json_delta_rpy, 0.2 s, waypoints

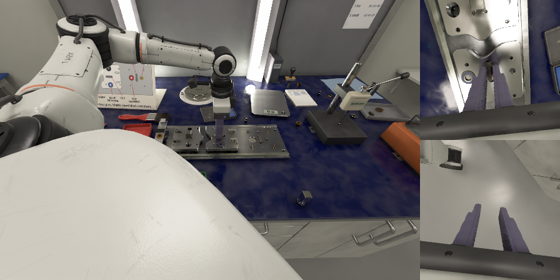R 349 -236 179, 0 0 -100, 100 2 0, 35. L 432 405 46, 0 0 -100, 61 79 0, 12. Base. Head 52 46. Camera 120 63 486, 43 55 -72, 78 -62 0

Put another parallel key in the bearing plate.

{"right": {"position": {"x": -0.1, "y": -0.1, "z": 0.2}}, "left": {"position": {"x": 0.6, "y": 0.8, "z": 6.0}, "rotation": {"roll": 0.0, "pitch": -0.1, "yaw": 0.0}, "grip": 0.08}, "base": {"forward": -0.1, "left": 0.0, "turn_left": 0.0}, "head": {"pan": -0.1, "tilt": 0.0}}
